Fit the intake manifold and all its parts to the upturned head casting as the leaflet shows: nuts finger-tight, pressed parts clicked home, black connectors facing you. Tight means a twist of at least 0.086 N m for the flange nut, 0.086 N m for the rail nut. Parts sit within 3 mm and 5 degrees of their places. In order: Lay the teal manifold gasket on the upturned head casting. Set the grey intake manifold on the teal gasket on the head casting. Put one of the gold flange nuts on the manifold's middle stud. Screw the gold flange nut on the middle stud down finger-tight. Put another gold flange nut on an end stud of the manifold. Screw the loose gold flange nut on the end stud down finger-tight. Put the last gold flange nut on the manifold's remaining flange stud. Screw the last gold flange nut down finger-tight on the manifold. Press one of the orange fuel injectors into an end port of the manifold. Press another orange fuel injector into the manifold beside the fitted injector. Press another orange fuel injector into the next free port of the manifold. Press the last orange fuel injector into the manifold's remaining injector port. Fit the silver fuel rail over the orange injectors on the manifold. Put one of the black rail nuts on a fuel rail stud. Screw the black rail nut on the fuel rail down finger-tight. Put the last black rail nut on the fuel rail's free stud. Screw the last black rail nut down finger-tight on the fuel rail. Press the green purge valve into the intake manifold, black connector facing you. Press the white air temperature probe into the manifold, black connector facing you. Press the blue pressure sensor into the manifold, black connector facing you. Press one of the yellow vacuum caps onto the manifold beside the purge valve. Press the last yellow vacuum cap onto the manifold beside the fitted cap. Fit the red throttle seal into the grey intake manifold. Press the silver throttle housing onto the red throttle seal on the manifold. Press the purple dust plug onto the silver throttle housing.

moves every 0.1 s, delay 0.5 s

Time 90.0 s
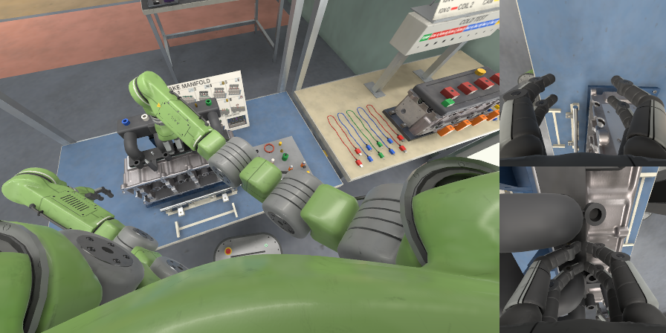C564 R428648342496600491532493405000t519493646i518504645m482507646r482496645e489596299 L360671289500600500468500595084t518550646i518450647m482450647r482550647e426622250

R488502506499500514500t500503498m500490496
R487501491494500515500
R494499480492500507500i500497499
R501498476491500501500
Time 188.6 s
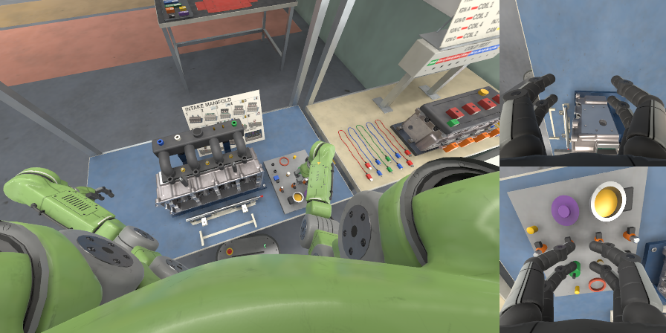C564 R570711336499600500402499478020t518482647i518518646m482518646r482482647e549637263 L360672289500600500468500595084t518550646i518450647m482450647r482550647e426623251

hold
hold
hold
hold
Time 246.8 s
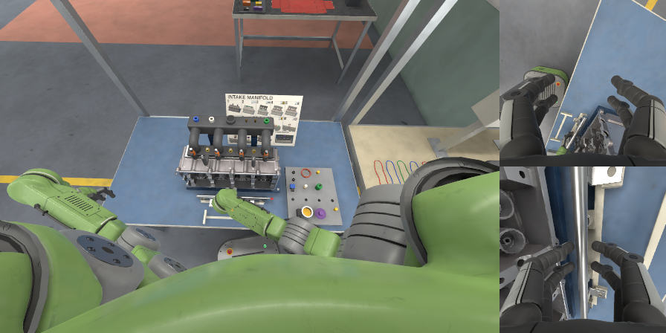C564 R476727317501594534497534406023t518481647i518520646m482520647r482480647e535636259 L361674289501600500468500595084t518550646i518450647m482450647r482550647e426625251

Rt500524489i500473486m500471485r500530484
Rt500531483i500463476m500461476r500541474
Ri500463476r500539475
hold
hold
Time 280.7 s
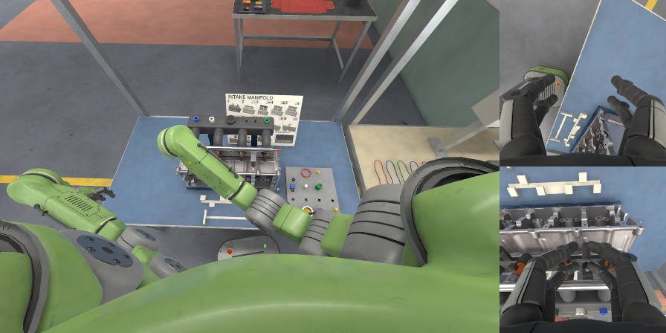C564 R451660333501596527400500504011t518486646i518513647m482514647r482486647e512625276 L361673289501600500468500595084t518550646i518450647m482450647r482550647e426625251

R505499515m500501500
R506499518
R506499518
hold
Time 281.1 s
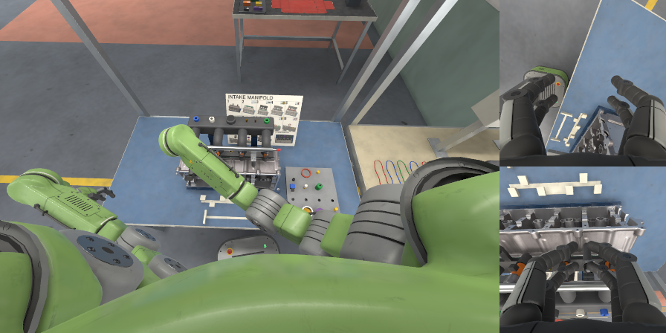C564 R452661335501597526400500504011t518486646i518513647m482513646r482486647e512624277 L361673290501600500468500595084t518550646i518450647m482450647r482550647e427625252

hold
Rm500497501
hold
R504499517m500496501
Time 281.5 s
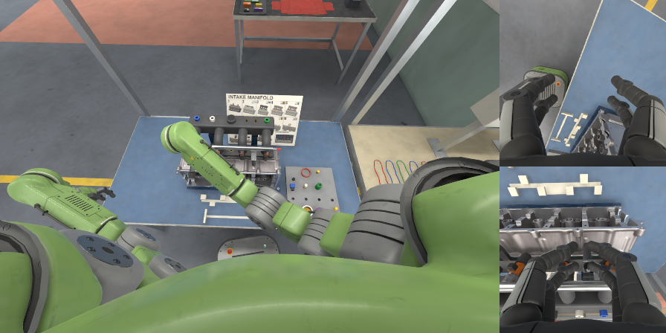C563 R452661337500597525400500502011t518486646i518513647m482516646r482486647e512624280 L361673290501600501468499595084t518550646i518450647m482450647r482550647e427625253

R502500517
R500500517m500495500
R500500516m500496500
R500499516
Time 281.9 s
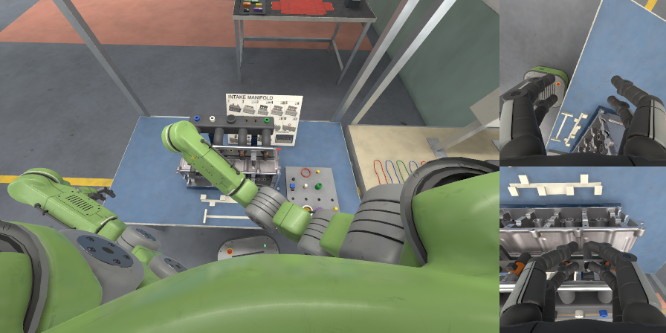C563 R452661337500597524400500502011t518486646i518513647m482517647r482486647e512624280 L361673291500600501468499595084t518550646i518450647m482450647r482550647e427625254

R500498514
R500497512
R500496511m500502501
R500494511m500503501
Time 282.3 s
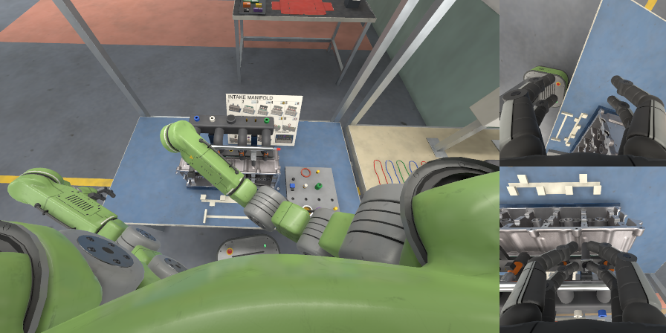C563 R451661337500597524400500502011t518486646i518513647m482513646r482486647e511624281 L361673291500600501468499595084t518550646i518450647m482450647r482550647e427625254

Rm500505501
Rm500506502
hold
Rm500507502
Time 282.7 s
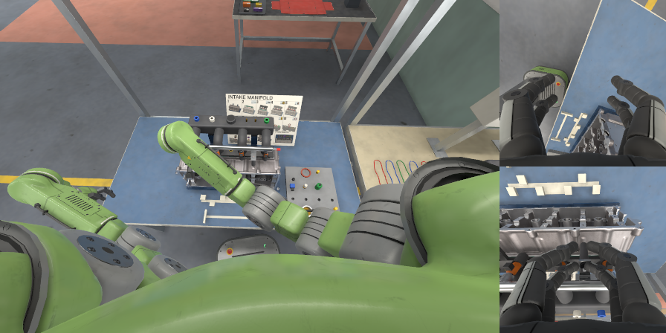C563 R450661336501597525400500503011t518486646i518513647m482510646r482486647e510623280 L361673290500600501468500595084t518550646i518450647m482450647r482550647e427625253

Rm500508502
Rm500502500
Rm500499499
Rm500497499
R501498495
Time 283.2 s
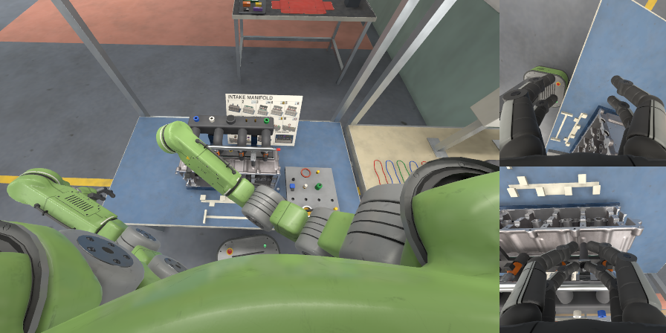C564 R450661336501597524400501503011t518486646i518513647m482510646r482486647e510623280 L361673290500600501468500595084t518550646i518450647m482450647r482550647e426625252

R501498495
R501498497
hold
hold
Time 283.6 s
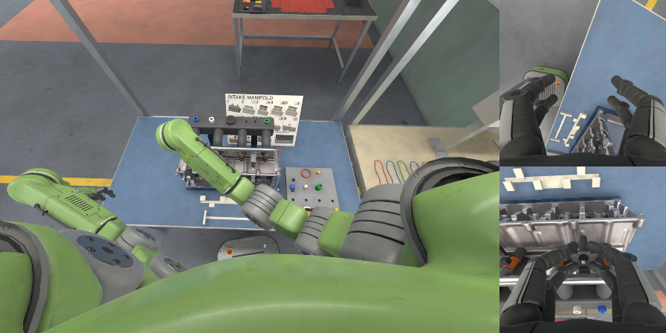C564 R450660337501597526400500504011t518486646i518513647m482516647r482486647e509623278 L361674289501600500468500595084t518550646i518450647m482450647r482550647e426625250

hold
hold
R502494498
R503488499500499500500
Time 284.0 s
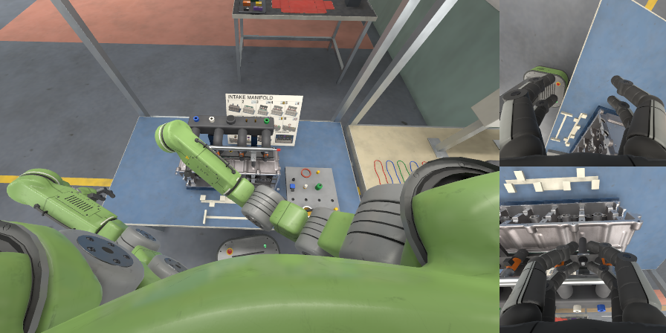C564 R450659337501596527400500504011t518486646i518513647m482514647r482486647e509623278 L361673289501600500467500595084t518550646i518450647m482450647r482550647e426625251

R511483503500497500500
R522480507500494501500
R538481511501490501500
R551484514501487501500
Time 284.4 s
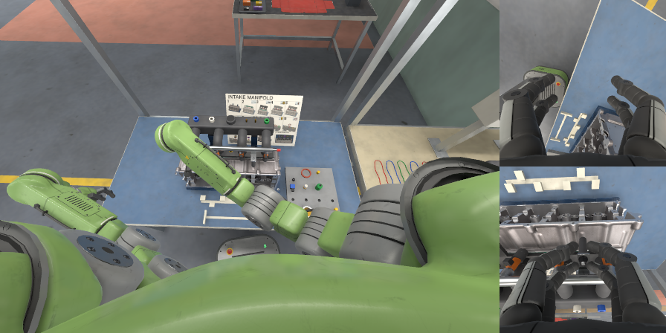C564 R450659336501596526400500504011t518486646i518513647m482514647r482486647e509623278 L361673289501600500468500595084t518550646i518450647m482450647r482550647e427625251

R560488515501484500500
R563492514500483500500
R564495512500482499500
R564497511500482498500
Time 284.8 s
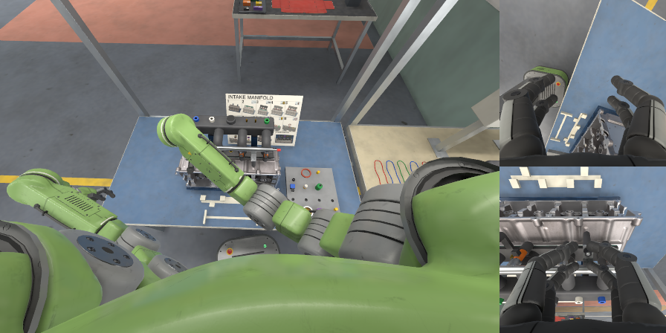C564 R454653338499596527400499499011t518486646i518513647m482514647r482486647e512622278 L361674289501600500468500595084t518550646i518450647m482450647r482550647e427625251

R565498508499483497500
R566500506498483496500
R565501503498482496500
R565502501497482495500
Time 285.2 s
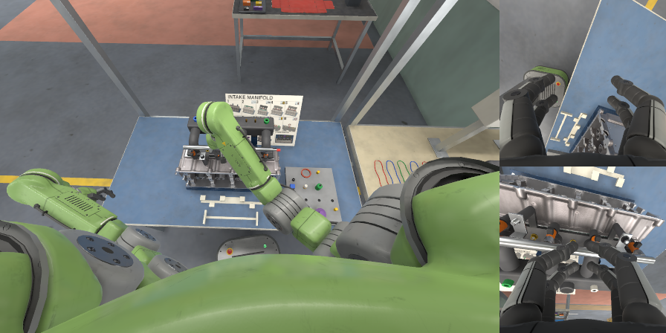C564 R479647345491596526403498475011t518486646i518513647m482514647r482486647e529624275 L361673289501600500468500595084t518550646i518450647m482450647r482550647e426625251

R565504499496483495500
R564508497496483495500e513486493 Le500501500
R558517495496484495500
R551528494496487495500
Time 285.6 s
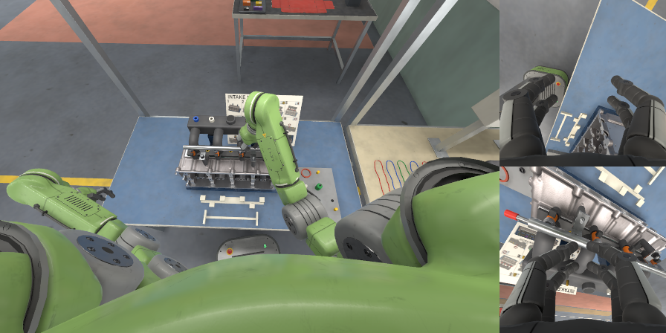C564 R503647348488597523411500454011t518486646i518513647m482514647r482486647e538624272 L361673289501600500468500595084t518550646i518450647m482450647r482550647e426625251

R541542494497490495500
R532552495498492496500
R525559495498493497500
R521562495498494497500
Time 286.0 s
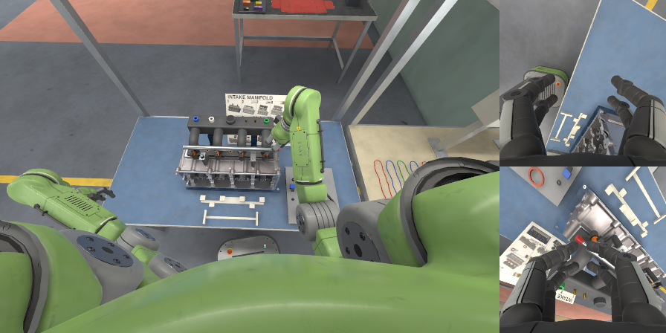C564 R529649348488598515426501433011t518486646i518513647m482514647r482486647e545620269 L361674289501600500468500595084t518550646i518450647m482450647r482550647e426625251

R520563495499495498500
R520563495499495498500
R520563495499495498500
R520562495499495498500
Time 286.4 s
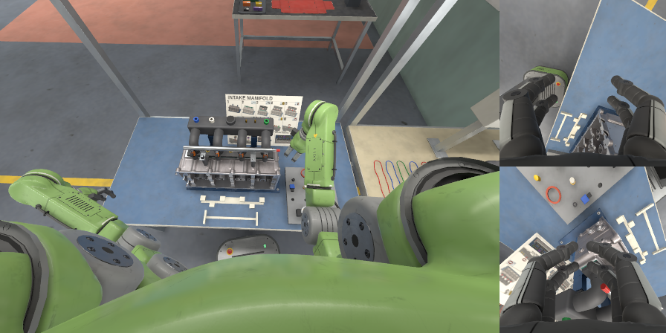C564 R547665346491599509438502421011t518486646i518513647m482514647r482486647e547624266 L360674289500600500468500595084t518550646i518450647m482450647r482550647e426626251

R518557495499495498500
R516550495500496498500
R511536496500498498500
R507522497500499499500
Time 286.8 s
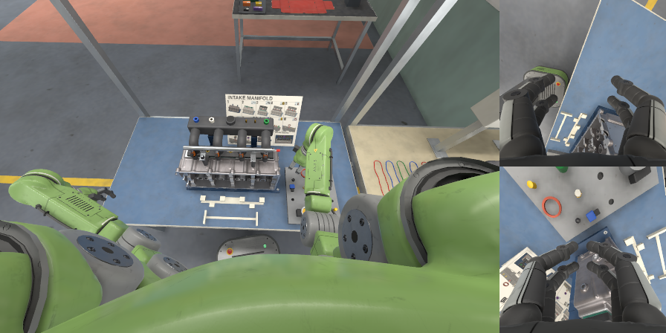C564 R555691344493600505445500416011t518486646i518513647m482514647r482486647e548632265 L361674289500600500468500595084t518550646i518450647m482450647r482550647e426626251

R504511499501499499500
hold
R500501499
hold
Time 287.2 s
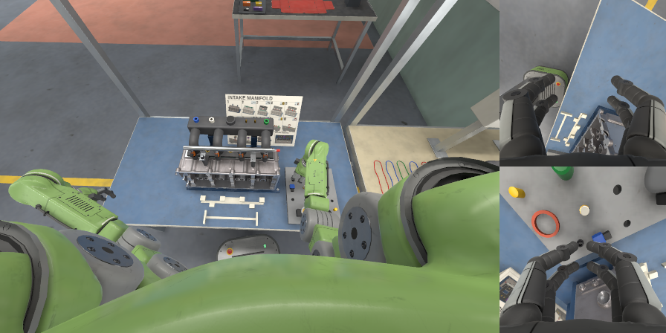C564 R563715342495600502452499412011t518486646i518513647m482514647r482486647e550636267 L360674289500600500468500595084t518550646i518450647m482450647r482550647e426626251

hold
hold
hold
hold
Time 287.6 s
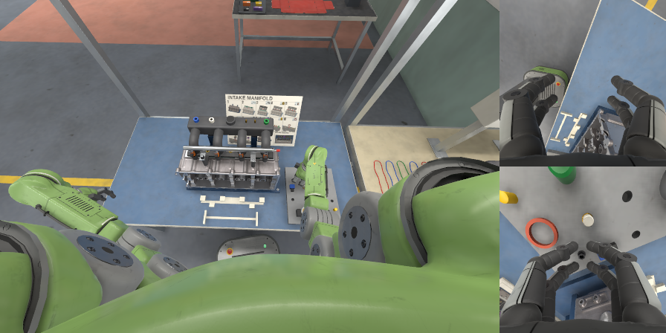C564 R565722342496600502453500412011t518486646i518513647m482514647r482486647e550637268 L360674289500600500468500595084t518550646i518450647m482450647r482550647e426626251

R501500501
R501501503
hold
hold
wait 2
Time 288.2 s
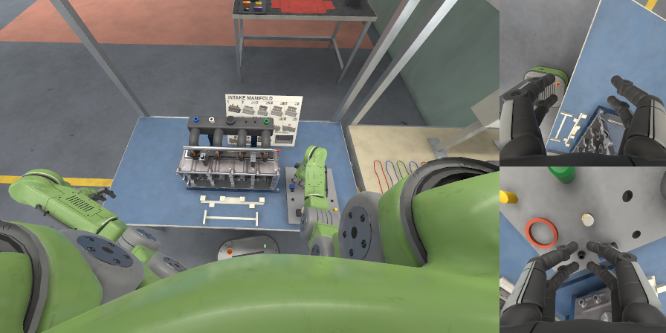C564 R564722342497600502453500412011t518486646i518513647m482514647r482486647e550637268 L360674289500600500468500595084t518550646i518450647m482450647r482550647e426626251

hold
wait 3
R500502500500499500500
R500505500500497500500
R500510499500496500500
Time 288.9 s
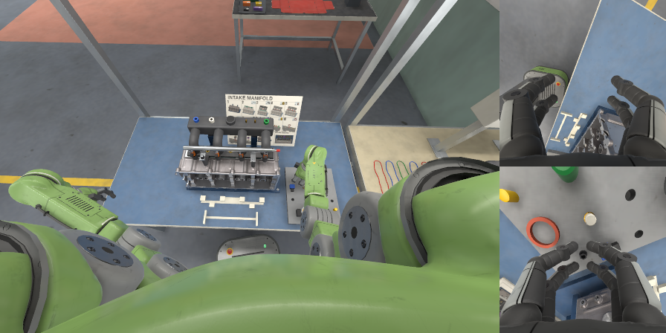C564 R565722343497600502453500412011t518486646i518513647m482514647r482486647e551637269 L360674289500600500468500595084t518550646i518450647m482450647r482550647e426626251

R500513499500497500500
R500511499
R500508500
hold
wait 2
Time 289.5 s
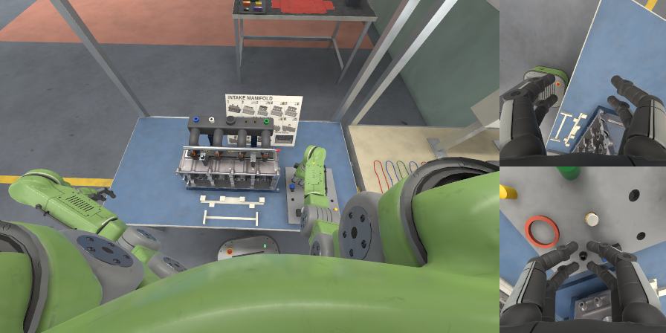C564 R565724343497600502456500410011t518486646i518513647m482514647r482486647e551637270 L360674289500600500468500595084t518550646i518450647m482450647r482550647e426626251

Rt500503500i500497500m500497500r500503500
Rt500505500i500495500m500495500r500505500
Ri500495500m500495500r500505500
Rt500505500i500495500m500495500r500505500
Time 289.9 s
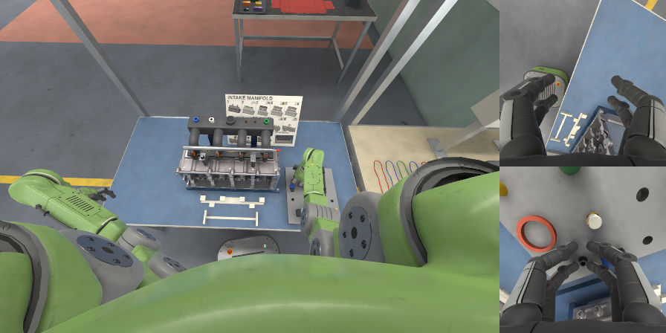C564 R564728343497600501457500410011t518486646i518513647m482514647r482486647e551638272 L360674289500600500468500595084t518550646i518450647m482450647r482550647e426626251

Rt500505500i500495500m500499500r500501500
Rt500501500i500499499m500498499r500502499
Rt500504498i500493497m500491497r500508497
Rt500507497i500488495m500486495r500513495
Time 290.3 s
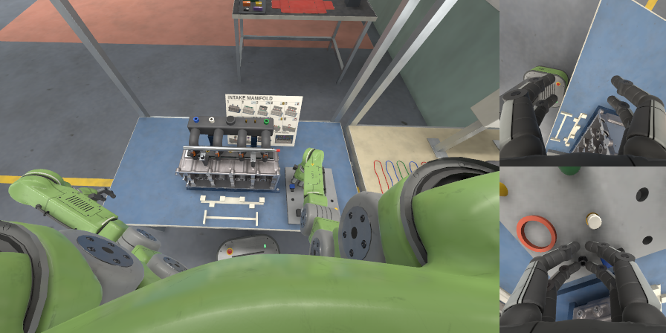C564 R564728343497600502457500410005t518490647i518510647m482511647r482489647e551638272 L360674289500600500468500595084t518550646i518450647m482450647r482550647e426626251

Rt500509496i500486494m500485494r500515494
Rt500503499i500495498m500494498r500506498
hold
Rt500502498i500496498
R500496499t500502498
R499488499i500496498
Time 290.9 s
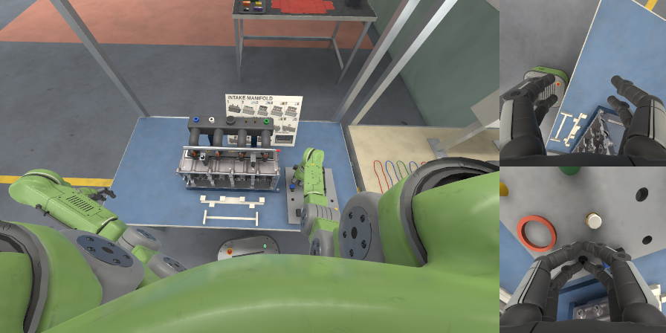C564 R564728343497600502457500410000t518494647i518506646m482508647r482492647e551638272 L361674289500600500468500595084t518550646i518450647m482450647r482550647e426626251

R496474499500502500500t500503499
R492462498500505500500
R487452497500508500500t500503499
R482444497499510500500
R480440497499511500500
R479439498499511501500
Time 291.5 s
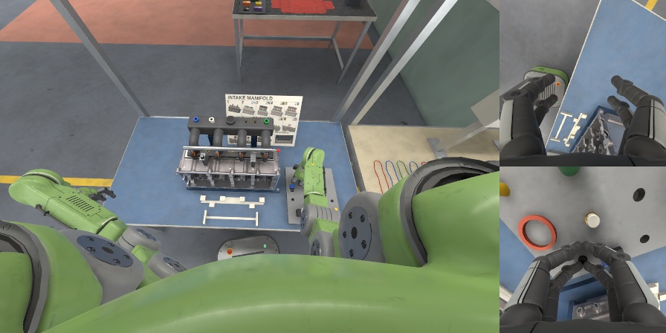C564 R564726343497600502457500410000t518493646i518506646m482508647r482492647e551638270 L360674289500600500468500595084t518550646i518450647m482450647r482550647e426626251

R479439498499511501500
R479439498499511501500
R479439497499512501500
R479439497499512500500t500502499
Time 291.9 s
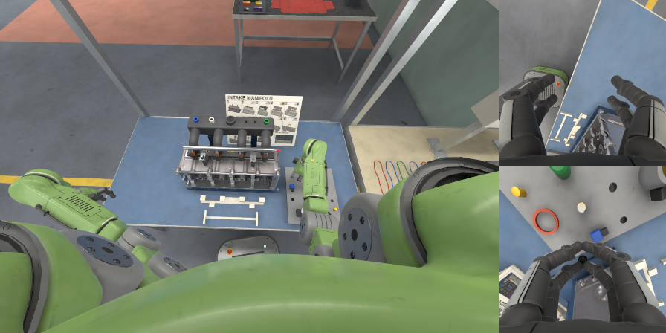C564 R559707342497600502448501415000t518493646i518506646m482508647r482492647e549635265 L360674289500600500468500595084t518550646i518450647m482450647r482550647e426626251

R477441497499513500500
R473445496499514501500
R465455495499519501500
R456468494499524501500
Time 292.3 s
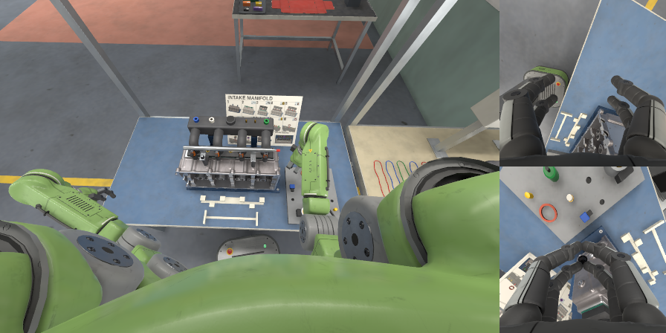C564 R550681341498600503435501424000t518493646i518506646m482508647r482492647e547630263 L361674289500600500468500595084t518550646i518450647m482450647r482550647e426626251

R447483494499528501500
R442494493499531501500
R444503493499530501500
R452508493499527501500
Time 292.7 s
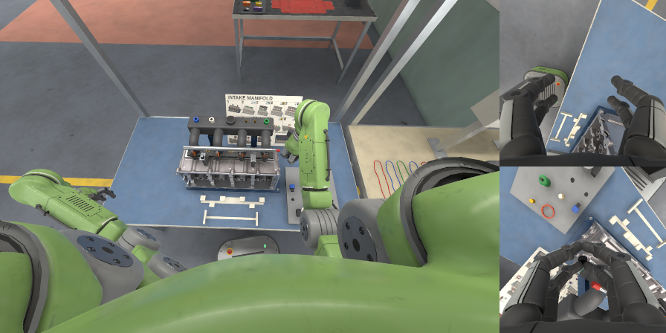C564 R540657340498600504422501438000t518493646i518506646m482508647r482492647e546621265 L361674289500600500468500595084t518550646i518450647m482450647r482550647e426626251

R466507495500519501500
R480505496500511501500
R491503498500506501500
hold
